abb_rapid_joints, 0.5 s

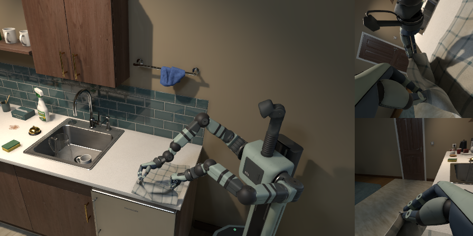R joints 135 22 3 92 -7 24 38, 699 -277 1023, 64 54 -55, 70 -70 12, 0, tips 11 33 105, 17 42 105, 3 42 106, -11 39 103. L joints 101 0 97 79 60 31 -67, 572 -145 1019, 38 0 -93, -68 67 -28, 0, tips 14 -33 105, 14 -44 106, 5 -38 54, -9 -36 47. Torso joints 684. Camera 1137 791 2086, -45 -74 -50, -87 48 7
T_ROB_R: MoveAbsJ [134.7,22.1,2.9,91.6,-7.0,23.7,38.1], vmax, fine, tool0;
T_ROB_R: g_MoveTo 0.0;
T_ROB_R: Set_thumb [11.2,33.1,105.5];
T_ROB_R: Set_index [16.9,41.7,105.3];
T_ROB_R: Set_middle [3.5,41.8,106.4];
T_ROB_R: Set_ring [-10.5,38.8,102.5];
T_ROB_L: MoveAbsJ [101.1,0.0,96.9,78.6,59.6,31.2,-67.4], vmax, fine, tool0;
T_ROB_L: g_MoveTo 0.0;
T_ROB_L: Set_thumb [14.4,-32.5,105.2];
T_ROB_L: Set_index [13.8,-44.2,105.8];
T_ROB_L: Set_middle [5.0,-37.7,53.8];
T_ROB_L: Set_ring [-8.5,-35.6,47.2];
Set_torso [684.0];

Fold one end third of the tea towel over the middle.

T_ROB_R: MoveAbsJ [134.0,35.7,-7.0,97.4,-27.6,24.7,27.9], vmax, fine, tool0;
T_ROB_R: Set_thumb [14.6,54.4,97.0];
T_ROB_R: Set_index [16.3,28.9,99.8];
T_ROB_R: Set_middle [4.0,34.5,102.6];
T_ROB_R: Set_ring [-10.5,38.6,102.5];
T_ROB_L: MoveAbsJ [94.2,-11.4,90.2,84.0,58.2,55.9,-58.6], vmax, fine, tool0;
T_ROB_L: Set_thumb [13.4,-43.7,101.3];
T_ROB_L: Set_index [15.7,-32.7,101.9];
T_ROB_L: Set_middle [5.0,-37.8,53.8];
T_ROB_L: Set_ring [-8.5,-35.5,47.3];
Set_torso [683.0];
